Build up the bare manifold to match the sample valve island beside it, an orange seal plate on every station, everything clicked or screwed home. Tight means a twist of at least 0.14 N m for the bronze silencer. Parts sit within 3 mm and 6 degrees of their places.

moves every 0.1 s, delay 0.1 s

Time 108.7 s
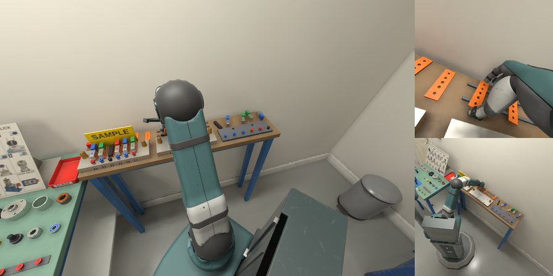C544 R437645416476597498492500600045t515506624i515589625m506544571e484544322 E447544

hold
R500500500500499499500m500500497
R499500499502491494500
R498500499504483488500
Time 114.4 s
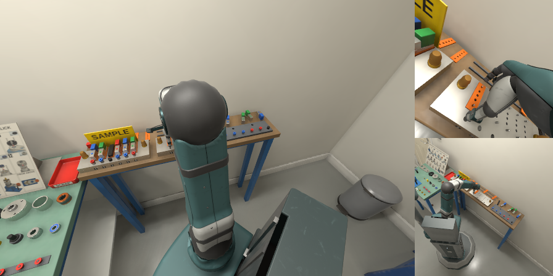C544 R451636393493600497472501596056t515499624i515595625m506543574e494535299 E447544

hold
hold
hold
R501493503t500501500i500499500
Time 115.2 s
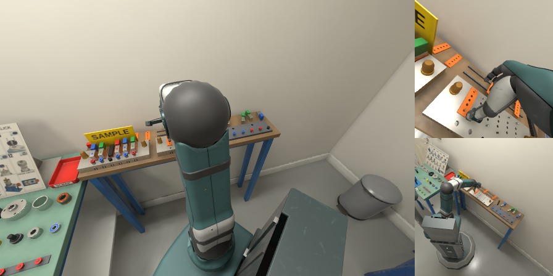C544 R451630397493600498474500597054t515499624i515594625m506543574e494535300 E447544

R515510548500508501500
R515510546500507501500
R513510539501506501500
R509512525501504501500
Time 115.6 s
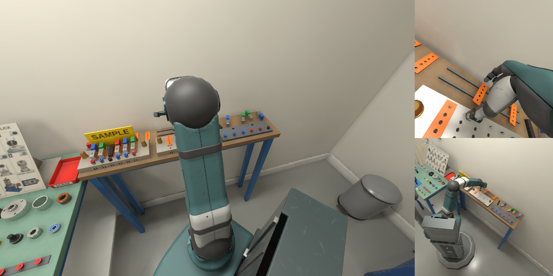C544 R457634415491600497484501599054t515500624i515594625m506543574e491539314 E447544

R506514513
R503510505
hold
hold
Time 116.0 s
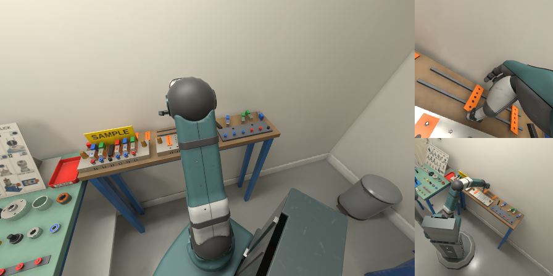C544 R459639422491600498487501599054t515500624i515594625m506543574e490543321 E447544

hold
R500507499t500499500i500501500
R501514499500501501500
R501516499
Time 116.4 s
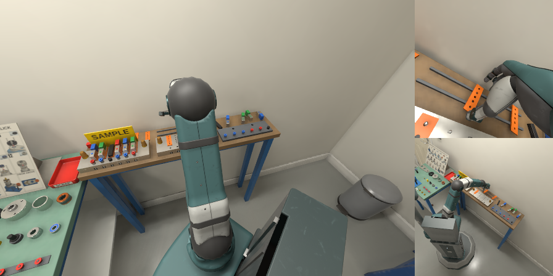C544 R459640422491600499487500599054t515499624i515594625m506543574e490543321 E447544

R500513500
R500508500
hold
hold
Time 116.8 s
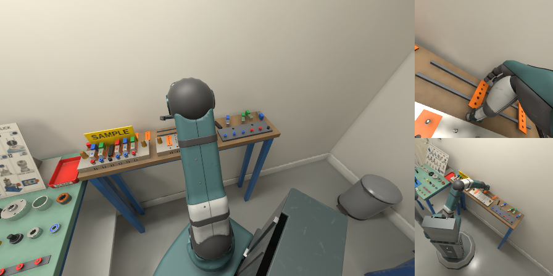C544 R459645422490599499488500599055t515499624i515595625m506543574e490544324 E447544

Rt500506500i500494500
hold
Rt500506500i500495500
Rt500505500i500494500
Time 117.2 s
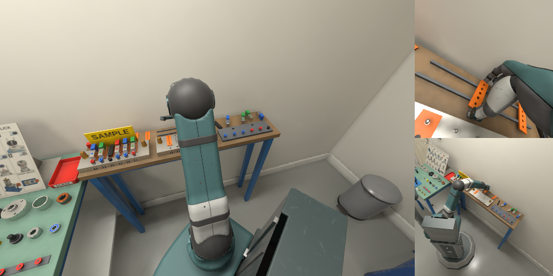C544 R459645422490599499488500599048t515503624i515590625m506543574e490544324 E447544

Rt500502500i500499500
Rt501504500i501496500
Rt501507501i501493501m500500497
hold
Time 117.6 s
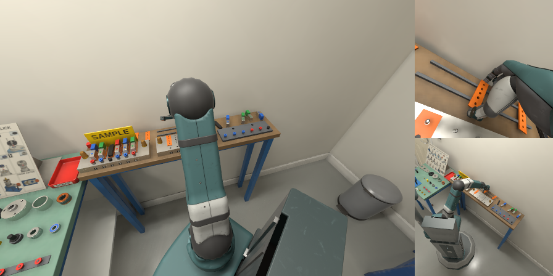C544 R459645422490599499488500599046t515505624i515589625m506543574e490544324 E447544

Rt499508500i500492500m500500497
Rm500500497
Rm500500497
R500498500t501508500m500500497
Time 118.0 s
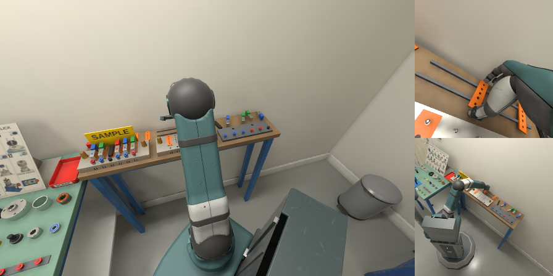C544 R459645422490599499488500599045t515505624i515588625m506544570e490544324 E447544

R500489499
R500477497m500500497
R499469489501498499500
R499468478501496498500
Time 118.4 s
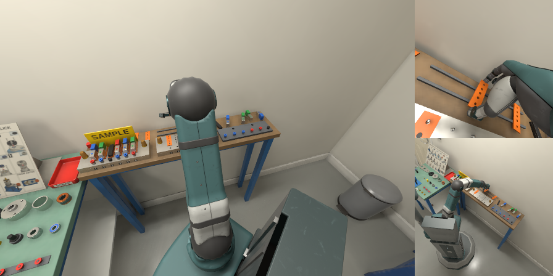C544 R459639421490599499488500599046t515505624i515588625m506544566e490543321 E447544

R499477464500494497500t500508500m500501499
R499489455500492496500
R499497454500492496500
R498501460500493497500
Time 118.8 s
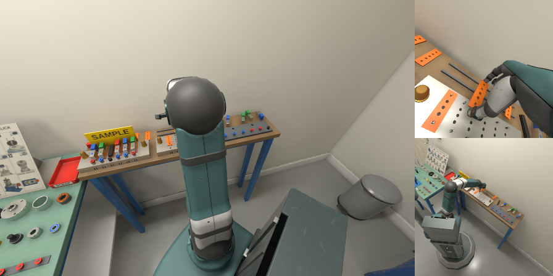C544 R459631406494600499479499598046t515505624i515588625m506544565e493537307 E447544

R498507473500495498500
R498513486
R498511495499499499500
R499507498
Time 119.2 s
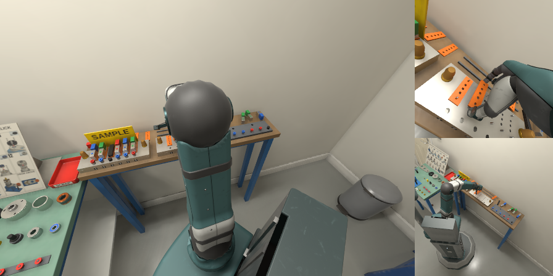C544 R459635396497600500473500596046t515505624i515588625m506545565e495534299 E447544

hold
R500501500500500500500
hold
hold
R500502500
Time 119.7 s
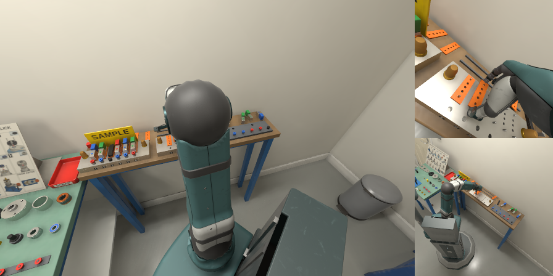C544 R459636396497600499472500596046t515505624i515588625m506545565e495535300 E447544

R500504500
R500505500
R500504499
R501502499
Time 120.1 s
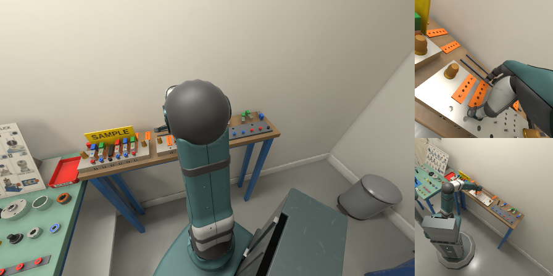C544 R459637396497600499472500596046t515505624i515588625m506545565e495535300 E447544

R501501500
hold
R500501502
R499500501
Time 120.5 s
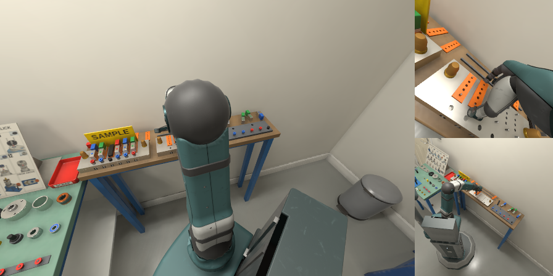C544 R459638396497600499472500596046t515505624i515588625m506545565e494535301 E447544

R499500500
hold
R500501500
hold
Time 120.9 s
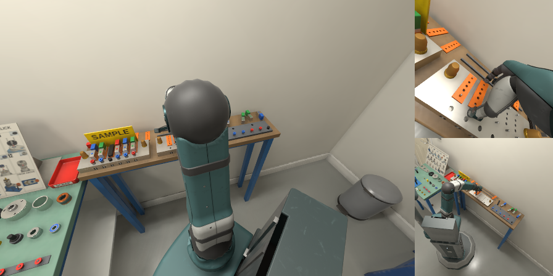C544 R459638396497600499472500596046t515505624i515587625m506545565e494535301 E447544

hold
hold
Rt500504500i500497500
Rt500499500i500499500
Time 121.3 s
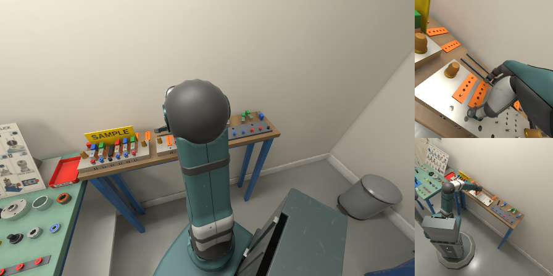C544 R459638396497600499472500596046t515505624i515587625m506545565e494535301 E447544

Rt500498500i500502500
Rt500496500i500504500
Rt500494500i500508500m500499502
Rt500496500i500506500m500499505
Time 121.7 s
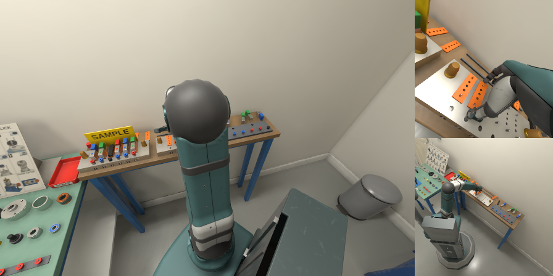C544 R459638396497600499472500596051t515502624i515591625m506545565e494535301 E447544

Ri500503500m500499507
Rm500500506
R500495500m500500504
R500486500
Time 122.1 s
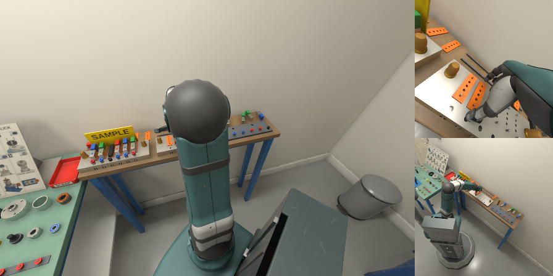C544 R459638396497600499472500596056t515498624i515595625m506543572e494535301 E447544

R500483499m500500502
hold
R500497500
hold
